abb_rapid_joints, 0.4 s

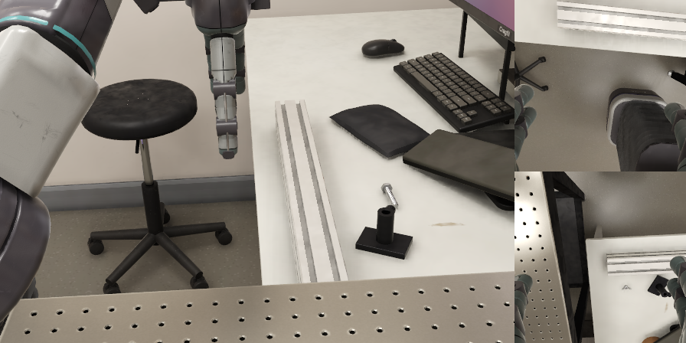R joints 142 41 -73 106 121 -115 -14, 572 -157 332, 0 0 -100, 0 100 0, 126, tips 0 -75 146, 12 74 147, -12 74 147. L joints 165 62 -110 88 -68 115 -61, 569 361 326, 0 0 -100, 4 -100 0, 125, tips 0 72 146, 12 -70 147, -12 -70 147. Torso joints 45. Camera 588 -795 615, 1 87 -49, 100 -4 -4
T_ROB_R: MoveAbsJ [142.1,40.5,-72.6,106.3,121.4,-115.3,-13.9], vmax, fine, tool0;
T_ROB_R: g_MoveTo 126.1;
T_ROB_R: Set_thumb [0.0,-74.9,145.6];
T_ROB_R: Set_index [11.5,73.6,146.7];
T_ROB_R: Set_middle [-11.5,73.6,146.7];
T_ROB_L: MoveAbsJ [165.0,61.9,-109.8,88.0,-67.9,114.5,-60.8], vmax, fine, tool0;
T_ROB_L: g_MoveTo 124.9;
T_ROB_L: Set_thumb [0.0,71.6,145.8];
T_ROB_L: Set_index [11.5,-70.4,146.9];
T_ROB_L: Set_middle [-11.5,-70.4,146.9];
Set_torso [44.9];

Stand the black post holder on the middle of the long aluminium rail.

T_ROB_R: MoveAbsJ [142.3,40.5,-72.5,106.2,121.5,-115.4,-13.8], vmax, fine, tool0;
T_ROB_L: MoveAbsJ [157.6,52.5,-110.4,86.5,-66.4,104.7,-41.4], vmax, fine, tool0;
T_ROB_L: g_MoveTo 93.2;
T_ROB_L: Set_thumb [0.0,57.3,145.8];
T_ROB_L: Set_index [11.5,-51.0,146.9];
T_ROB_L: Set_middle [-11.5,-51.0,146.9];
Set_torso [44.1];
